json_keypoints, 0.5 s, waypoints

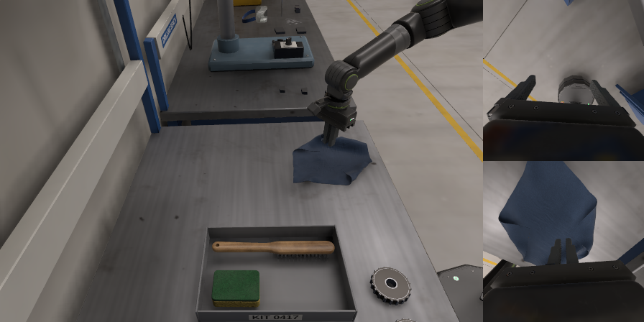R 302 -645 954, 0 -4 -100, -9 -100 4, 9. L 641 234 995, 0 0 -100, 0 -100 0, 110. Camera 1010 -242 1547, -50 -57 -65, -72 69 -5
{"right": {"points": [302.6, -640.7, 1074.1, 303.5, -630.9, 953.6, 301.1, -659.7, 954.7]}, "left": {"points": [641.0, 233.4, 1114.9, 640.8, 168.6, 994.8, 640.7, 298.6, 995.0]}}

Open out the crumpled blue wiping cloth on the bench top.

{"right": {"points": [304.8, -643.6, 1032.9, 305.3, -630.8, 912.7, 303.9, -660.2, 913.1]}, "left": {"points": [641.5, 233.3, 1114.7, 641.4, 168.3, 994.7, 641.4, 298.3, 994.8]}}
